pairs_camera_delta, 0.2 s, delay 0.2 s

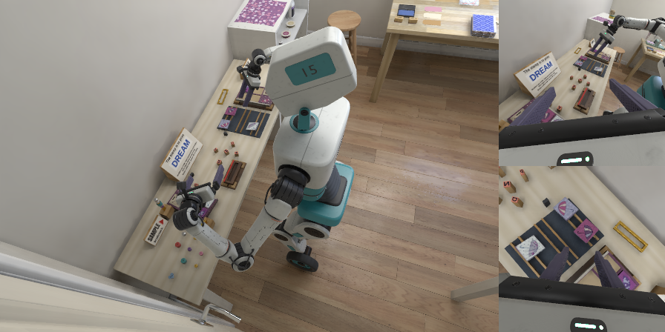R -33 -355 1533, -30 62 72, -33 -78 53, 61. L -169 32 1100, 11 -51 85, 90 -31 -30, 128. Base. Camera 1181, -12 -52 -85

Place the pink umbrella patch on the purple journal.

R: position x=-66 y=+25 z=+8 rotation rx=+3.8 ry=+14.0 rz=+25.2 grip=-1 | L: position x=+0 y=+0 z=+0 rotation rx=+0.1 ry=+0.0 rz=+0.0 | base forward=+0 left=+0 turn_left=+0.0
